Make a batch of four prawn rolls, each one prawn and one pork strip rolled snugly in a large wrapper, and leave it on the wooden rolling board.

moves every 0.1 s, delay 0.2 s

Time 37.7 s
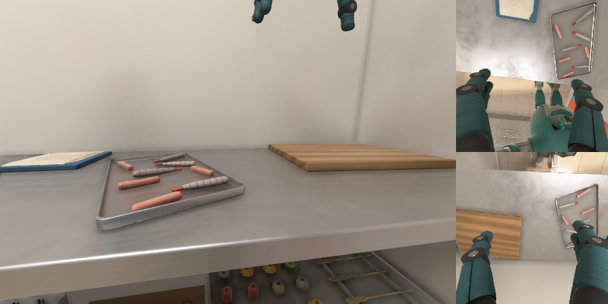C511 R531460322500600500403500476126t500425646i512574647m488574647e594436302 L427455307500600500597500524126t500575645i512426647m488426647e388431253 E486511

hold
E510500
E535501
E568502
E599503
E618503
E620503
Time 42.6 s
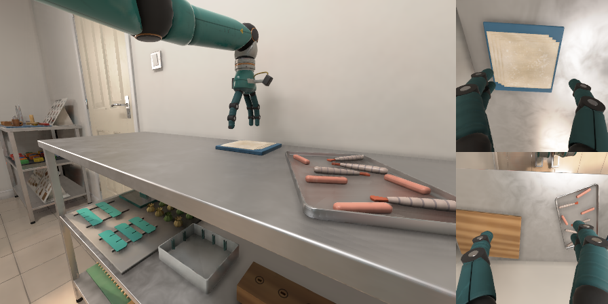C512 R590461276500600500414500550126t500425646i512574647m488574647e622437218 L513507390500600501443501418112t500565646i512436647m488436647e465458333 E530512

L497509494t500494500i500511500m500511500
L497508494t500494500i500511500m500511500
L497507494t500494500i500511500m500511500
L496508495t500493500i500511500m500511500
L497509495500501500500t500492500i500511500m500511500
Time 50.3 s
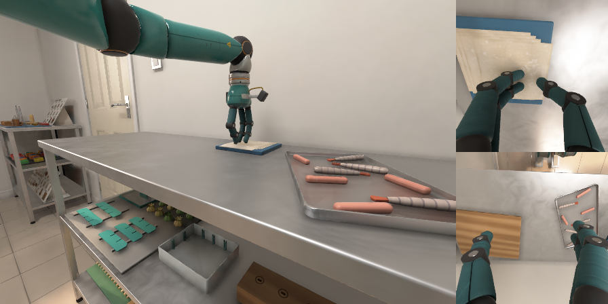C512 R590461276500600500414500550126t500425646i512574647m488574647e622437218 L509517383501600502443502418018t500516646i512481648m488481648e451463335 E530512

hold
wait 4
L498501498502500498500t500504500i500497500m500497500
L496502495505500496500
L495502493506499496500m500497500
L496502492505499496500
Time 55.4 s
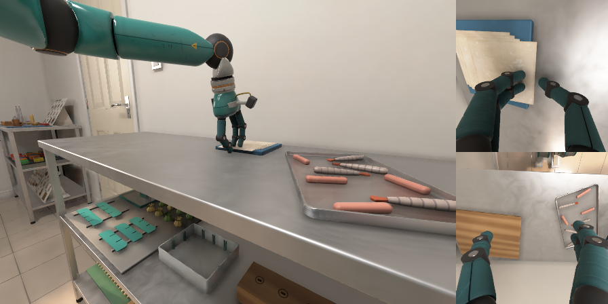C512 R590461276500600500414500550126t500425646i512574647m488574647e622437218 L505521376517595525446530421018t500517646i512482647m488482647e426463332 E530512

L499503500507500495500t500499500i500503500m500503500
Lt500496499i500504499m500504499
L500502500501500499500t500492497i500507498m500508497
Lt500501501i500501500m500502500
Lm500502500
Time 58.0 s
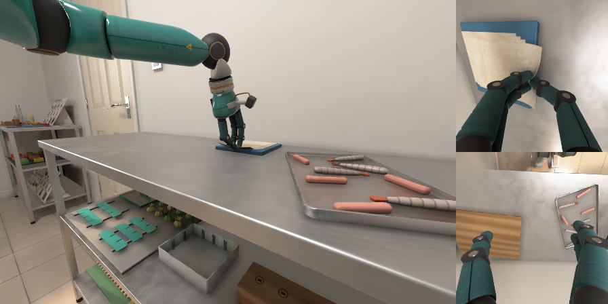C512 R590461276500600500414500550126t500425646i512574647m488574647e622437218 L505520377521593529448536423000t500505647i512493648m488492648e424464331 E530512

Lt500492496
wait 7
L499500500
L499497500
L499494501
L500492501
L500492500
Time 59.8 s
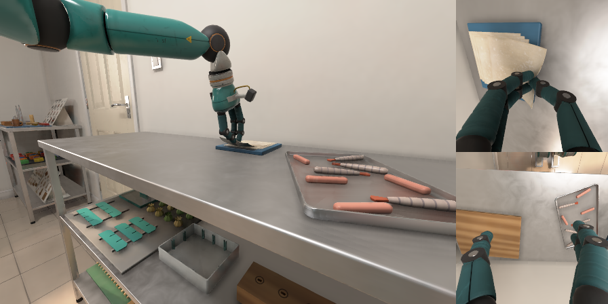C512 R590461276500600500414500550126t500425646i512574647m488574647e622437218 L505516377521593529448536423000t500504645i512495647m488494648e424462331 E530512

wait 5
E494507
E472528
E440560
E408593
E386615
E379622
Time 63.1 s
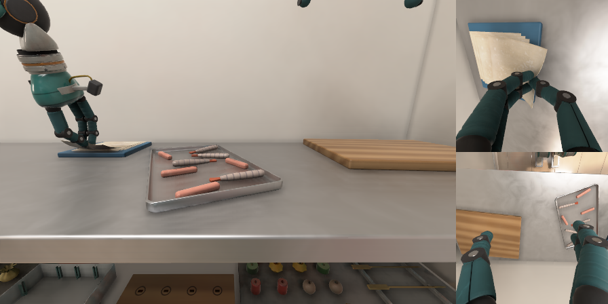C513 R546459321500600500400500492126t500425646i512574647m488574647e605435290 L419513355500593536501536407000t500504645i512495647m488494648e379459271 E495512

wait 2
L501494501
L501489502
L501486502
L501486503
L500486503
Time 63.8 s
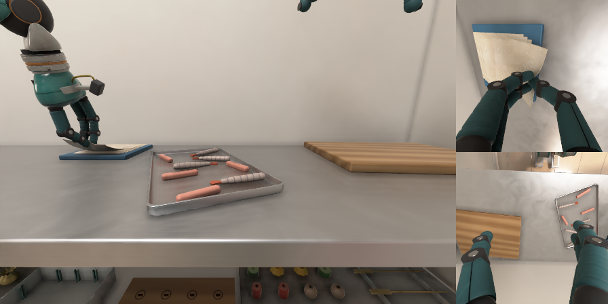C512 R547459321500600500400500493126t500425646i512574647m488574647e606435290 L419511356500593536501536407000t500504645i512495647m488494648e379458272 E495512

L500486502
L501486502
L501487502
L502486501499500500500
L504485499498500500500
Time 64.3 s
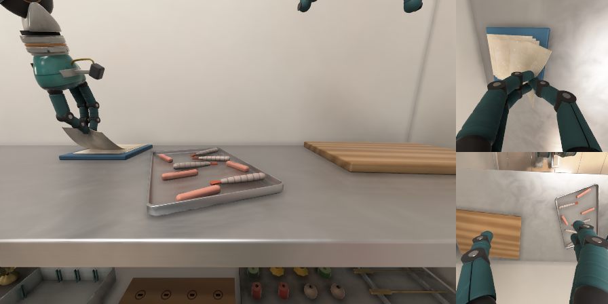C512 R547459321500600500400500493126t500425646i512574647m488574647e606435290 L420503357500593536501536407000t500504645i512495647m488494648e381456273 E495512

L504486497497500500500
L504487496497500501500
L504487497497500501500
L504487498497500500500
L504487498
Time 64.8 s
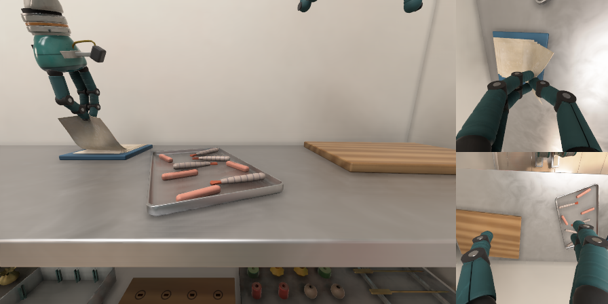C512 R547459321500600500400500492126t500425646i512574647m488574647e605435290 L422495356500595532500532405000t500504645i512495647m488494648e383453275 E495512

L504487497498501500500
L504487497497500500500
L504489497497500500500
L502493498
hold
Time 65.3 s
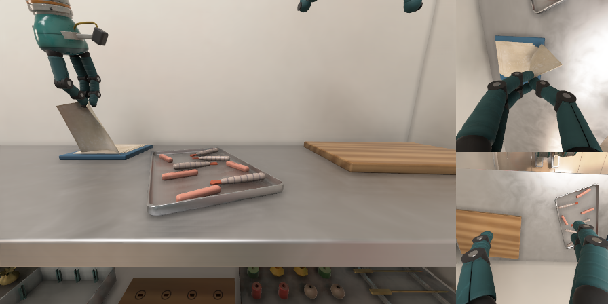C512 R547459321500600500400500493126t500425646i512574647m488574647e606435290 L424488354500596527500527404000t500504645i512495647m488494648e386450277 E495512

L500500500
hold
hold
hold
hold
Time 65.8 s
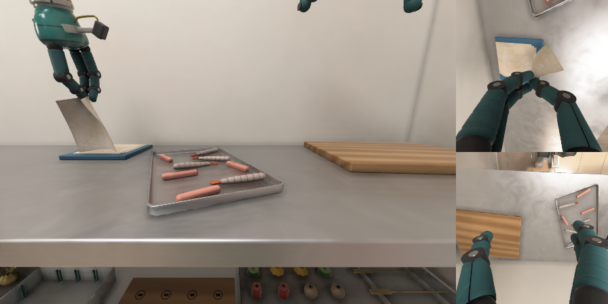C512 R547459321500600500400500492126t500425646i512574647m488574647e606435290 L424487354500597526500526403000t500504645i512495647m488494648e386450278 E495512

hold
hold
hold
hold
hold
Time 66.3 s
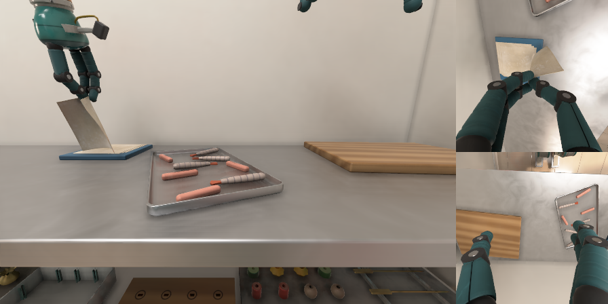C512 R547459321500600500400500492126t500425646i512574647m488574647e606435290 L424487354500597526500526403000t500504645i512495647m488494648e386450277 E495512

hold
L499500498 B501500499
L498500496 B503500498
L498500493500499500500 B506500497
L497500490 B508501496
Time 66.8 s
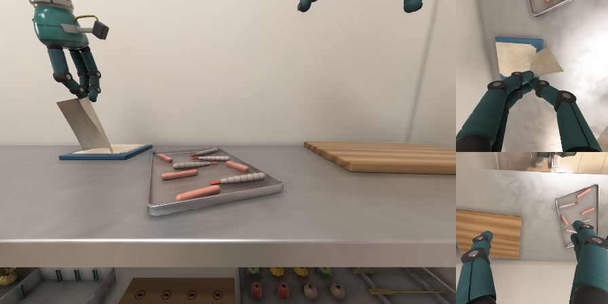C512 R547459321500600500400500493126t500425646i512574647m488574647e606435290 L424487354500597526500526403000t500504645i512495647m488494648e385450278 E495512

L495500488500499500500 B510501495
L495500485500499500500 B512501494
L495500483499498500500 B514501493
L495500482499498500500 B514501492
L495501482 B515501492
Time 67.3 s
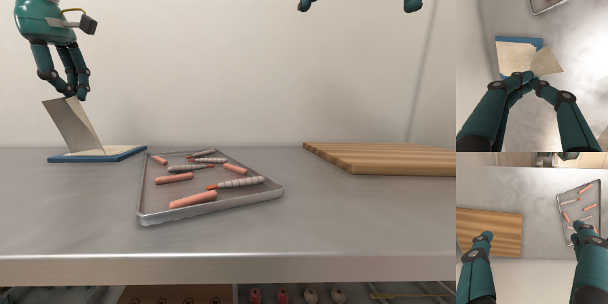C512 R546463317500600500400500491126t500425646i512574647m488574647e605439288 L421491341499596527503527404000t500504645i512495647m488494648e380454267 E495512

L495500481500498500500 B515501492
L495500482 B514500492
L495500483 B513500493
L497499484500499500500 B512501494
L497500487499498500500 B510501494
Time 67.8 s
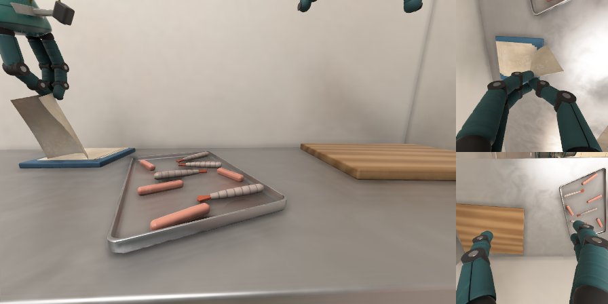C512 R547465320500600500400500492126t500425646i512574647m488574647e606441290 L419493335498597526505526404000t500504645i512495647m488494648e376454262 E495512

L496501490 B508501495
L498500492 B506500497
hold
hold
hold
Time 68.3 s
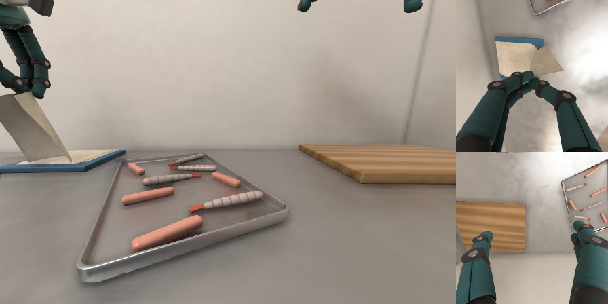C512 R549459317500600500400500492126t500425646i512574647m488574647e608435287 L419487326498597525507526404000t500504645i512495647m488494648e376448254 E495512

L500500499
hold
hold
hold
hold
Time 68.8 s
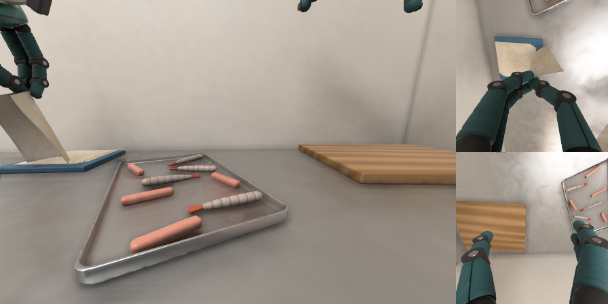C512 R549459317500600500400500492126t500425646i512574647m488574647e608435287 L419487326498597525507525404000t500504645i512495647m488494648e376448254 E495512

E498500
E484500
E462500
E447500
E453500
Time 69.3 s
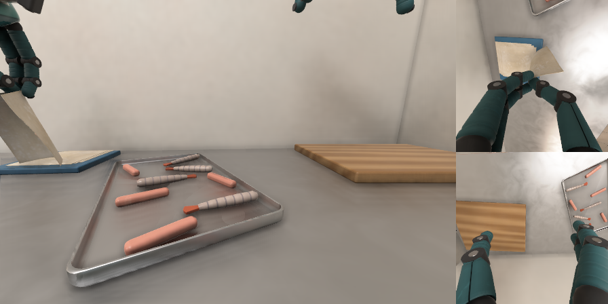C512 R547459318500600500401500490126t500425646i512574647m488574647e607435289 L417487324497597525509525404000t500504645i512495647m488494648e375448251 E491512

hold
hold
hold
hold
hold
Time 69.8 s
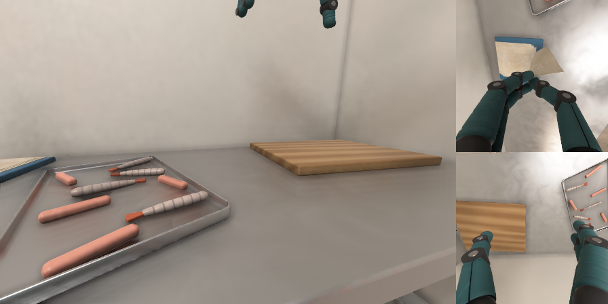C512 R523463324500600500405500470126t500425646i512574647m488574647e587438308 L395491304492597524528525407000t500504645i512495647m488494648e368451225 E482512

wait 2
R508505508t500508500i500492500m500492500e508498495 L503499499500496500500
R516511517500501500500t500512500i500488500m500488500e516496490 L507498499499491499500
R520513520t500511500i500489500m500489500e517495489 L511496499497487499500
R519512520500501500500t500509499i500490499m500490499e515496490 L512494498496484499500
R518512519t500507500i500489500m500489500 L513494499497483498500
R517513519500501500500t500506500i500489500m500489500 L513495499497482498500
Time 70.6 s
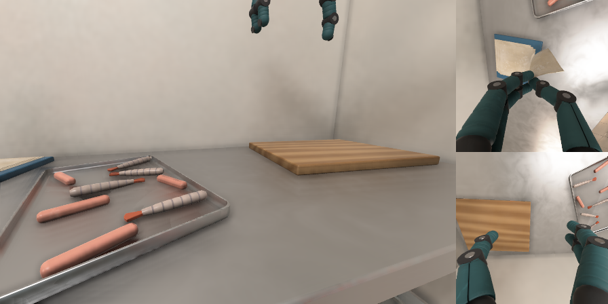C512 R529467331500600500404500471108t500437646i512562647m488562647e594436304 L398489303490597520542523412000t500503645i512495647m488494648e369450229 E482512

R517513519t500506500i500488500m500488500 L514495499497482498500
R517512519501501500500t500507500i500489500m500489500 L514496500497482497500t500493497
R516512519501502500500t500507500i500489500m500489500 L514496500497482497500
R516513519t500508500i500488500m500488500 L514496500498482498500
R517514519500501500500t500508500i500488500m500488500 L515497500498482498500
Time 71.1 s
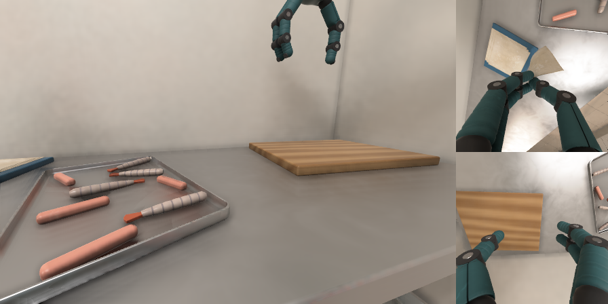C512 R538473341500600500404500472084t500446646i512547647m488547647e597440303 L405487303489599512568516428000t500503645i512495647m488495647e372450235 E482512

R519514519500501500500t500509500i500488500m500488500e505503498 L515498500499482498500
R519514519t500509500i500488500m500488500 L514498500499482498500e506494508
R518513518501501500500t500509500i500488500m500488500 L514498500499482499500e507487506
R518514517t500512500i500494500m500494500 L514499501500482499500
R519514518500501500500t500512500i500495500m500495500 L514500501500482499500
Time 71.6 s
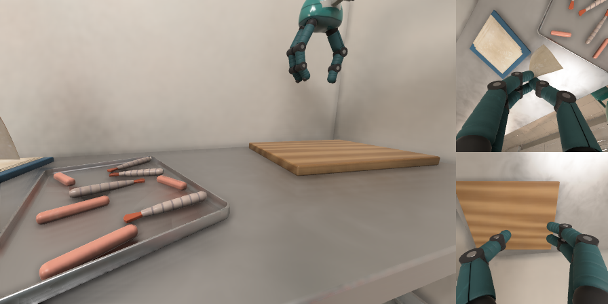C512 R549482352500600500403500474052t500459646i512528647m488528647e601443302 L413485302490599504590511459000t500503645i512495647m488495647e377446242 E482512

R518514518500502500500t500512500 L514501501500482499500
R516512518t500503499i500496499m500496499 L514499501500482499500
R517513518t500510496i500490497m500490497 L514500500500482499500
R518513519500501499500t500503499i500498499m500498499 L514501499500482499500e506495506
R519513519t500510498i500494499m500494499 L515501499500482499500
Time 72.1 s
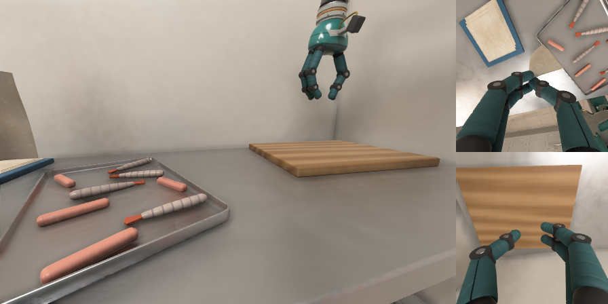C512 R559490362500600500403499477031t500473646i512521646m488521646e601447303 L421486302491600501599509492000t500503645i512495647m488495647e380445247 E482512

R519514518501501500500t500499502i500505502m500505502 L514499500500482499500
R518514517t500501500i500501500m500501500 L513499500500482499500
R516512517500501500500t500498502i500505501m500505501 L514500500500482499500
R510507511t500499501 L514501500500482499500
L514501500500482499500
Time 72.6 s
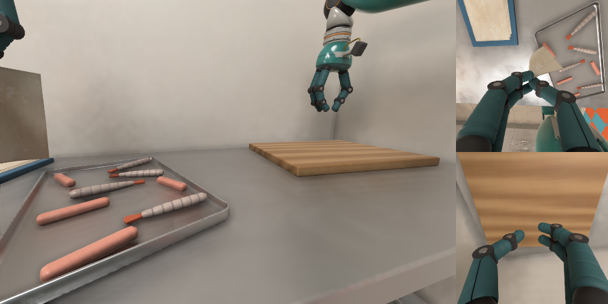C512 R569497372500600500402500479023t500478645i512519646m488519646e599451306 L429485302493600498596508527000t500503645i512495647m488495647e383443251 E482512

R500500500 L514501500500482499500
L514500501501482500500
L515500502501482500500
L516501502500482499500e509494506
Re500498499 L515500502500482499500
